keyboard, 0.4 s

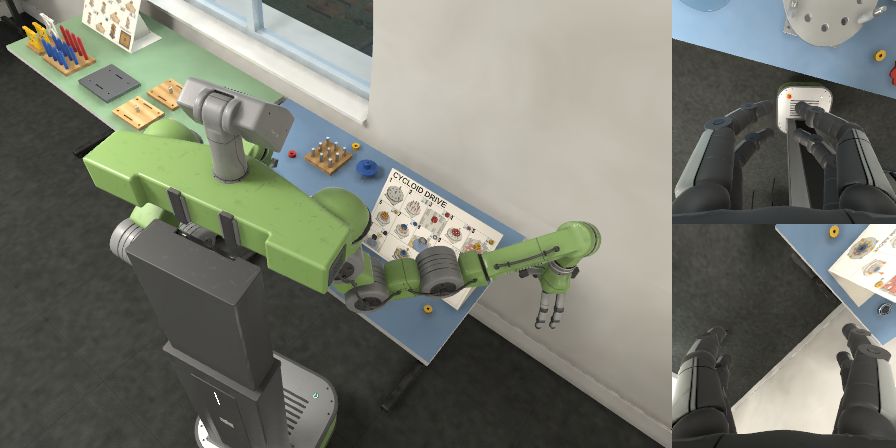R 561 1116 665, 0 100 0, -4 0 100, 126, tips 18 -74 147, 18 74 147, -18 74 147, -18 -74 147. L -180 1197 1022, 0 100 0, 89 0 -46, 23, tips 18 19 147, 18 -19 147, -18 -19 147, -18 19 147. Base. Camera 1462, 3 78 63, 100 -4 0

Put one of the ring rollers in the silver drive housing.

R> f1 s2 L> d1 s1 x1 B 9 18 -1.2
